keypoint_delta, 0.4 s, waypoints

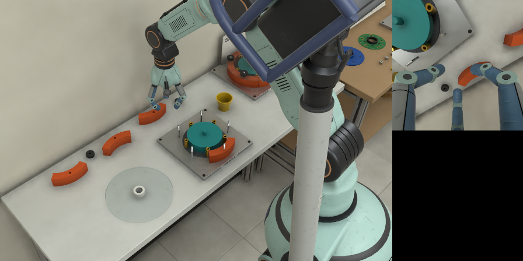R -84 985 1073, 0 100 -1, -91 1 40, 49, tips 0 -32 147, 28 16 146, -28 16 146. Base. Camera 1932, 0 72 69, 100 -1 0

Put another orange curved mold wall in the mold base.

R468522516501501534499501469t500500499i500500500m500500500 B500500500
